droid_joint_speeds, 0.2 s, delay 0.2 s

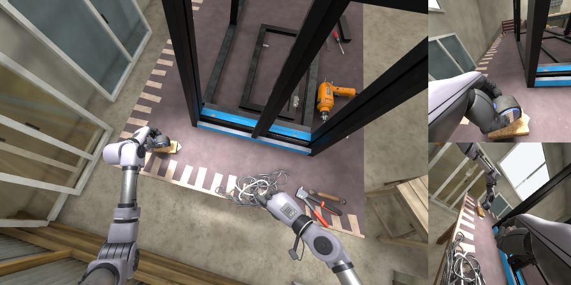R joints -44 30 118 -101 24 101, 270 -189 190, 39 13 -91, 61 70 37, 0, tips 33 78 95, 26 110 122, 5 40 64, -11 38 58, -27 36 54. L joints 6 6 90 25 -56 11, 535 242 120, 5 -42 -90, -99 -13 0, 27, tips 15 -25 124, 22 -67 126, 5 -67 125, -12 -65 122, -31 -62 109. Torso joints 521. Base. Camera 216 -1 908, 36 0 -93, -1 -100 0

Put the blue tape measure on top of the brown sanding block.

[0.00, 0.01, 0.00, 0.01, 0.00, 0.00, 1.00, 0.000, 0.000, 0.000, 0.000, 0.000, 0.000, 0.000, 0.000, 0.000, 0.000, 0.000, 0.000, 0.000, 0.000, 0.000, 0.04, -0.02, -0.23, 0.05, 0.18, -0.11, 0.87, 0.000, 0.000, 0.000, 0.000, 0.000, 0.000, 0.000, 0.000, 0.000, 0.000, 0.000, 0.000, 0.000, 0.000, 0.000, 0.000, 0.000, 0.000, 0.00]
